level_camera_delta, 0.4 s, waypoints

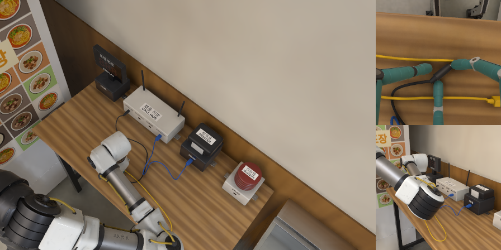R -151 1323 517, -7 100 1, -41 -3 91, 30, tips 0 -18 199, 25 15 199, -15 9 200. Base. Camera 1335, 9 86 51, 99 -10 0

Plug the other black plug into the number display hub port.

R500501500500500500492t500506501i499500500m503497500 B500500500
